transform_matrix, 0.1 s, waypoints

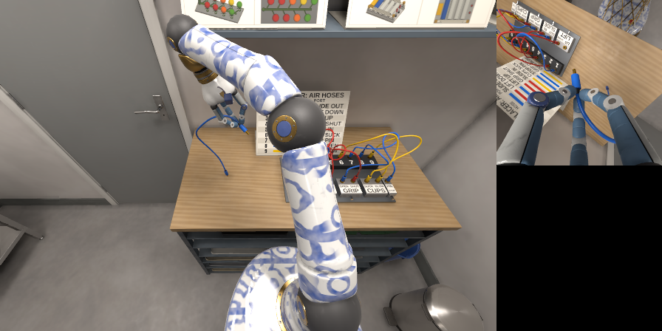R 512 188 356, -2 -41 -91, 3 91 -41, 6, tips 0 -14 147, 5 6 147, -10 5 148. Base. Head 0 50. Camera 17 151 736, 64 0 -77, 0 -100 0
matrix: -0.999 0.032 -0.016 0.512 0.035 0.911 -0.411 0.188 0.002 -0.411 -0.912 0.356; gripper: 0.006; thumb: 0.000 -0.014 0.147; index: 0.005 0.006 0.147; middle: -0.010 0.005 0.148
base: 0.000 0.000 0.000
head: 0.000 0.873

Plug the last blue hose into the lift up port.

matrix: -1.000 0.026 -0.014 0.512 0.030 0.909 -0.416 0.188 0.002 -0.416 -0.909 0.357; gripper: 0.000; thumb: 0.000 -0.012 0.147; index: 0.000 0.001 0.144; middle: -0.008 0.005 0.147
head: -0.003 0.871
